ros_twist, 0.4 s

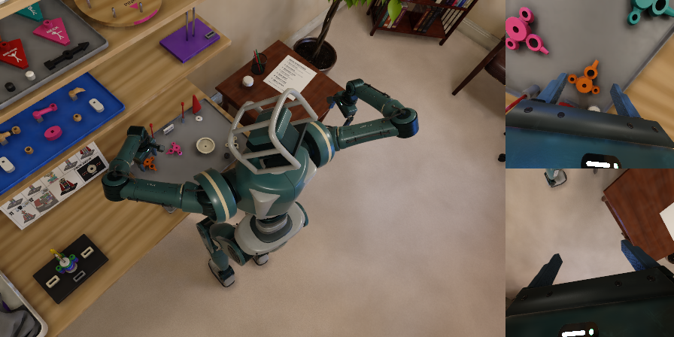R 169 -518 226, 0 0 -100, 99 -17 0, 110. L 455 284 52, -11 -7 -99, -52 86 -1, 82. Base. Camera -331 508 1553, 31 -36 -88, -54 -83 15

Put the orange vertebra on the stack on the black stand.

right_twist: {linear: {x: 0.000, y: 0.000, z: 0.000}, angular: {x: 0.00, y: 0.00, z: 0.00}}
right_gripper: {position: 0.110}
left_twist: {linear: {x: 0.032, y: 0.002, z: 0.003}, angular: {x: 0.11, y: -0.24, z: -0.56}}
left_gripper: {position: 0.086}
cmd_vel: {linear: {x: 0.000, y: 0.000}, angular: {z: 0.000}}
